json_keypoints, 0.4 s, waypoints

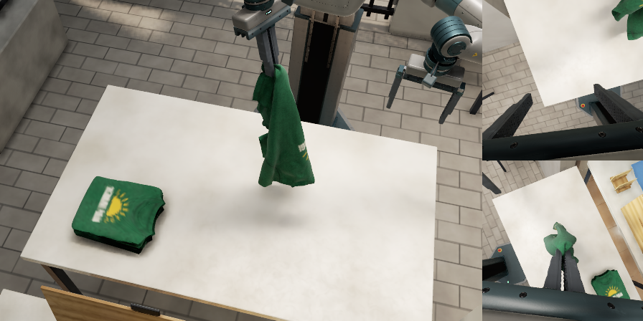R 617 15 543, 13 28 -95, 91 -41 1, 5. L 453 371 368, 0 0 -100, 0 -100 0, 128. Base. Camera 1409 252 1405, -51 -20 -84, -37 93 0
{"right": {"points": [601.2, -18.0, 657.1, 605.5, 20.3, 542.7, 628.5, 9.8, 542.9]}, "left": {"points": [453.1, 371.4, 488.5, 452.9, 297.1, 368.6, 452.9, 445.1, 368.3]}, "base": [0.0, 0.0, 0.000]}

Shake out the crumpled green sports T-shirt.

{"right": {"points": [573.4, -117.5, 649.1, 581.1, -81.5, 534.5, 598.8, -90.9, 534.5]}, "left": {"points": [452.9, 371.9, 488.3, 452.8, 297.8, 368.4, 452.7, 445.8, 368.2]}, "base": [0.0, 0.1, 0.000]}
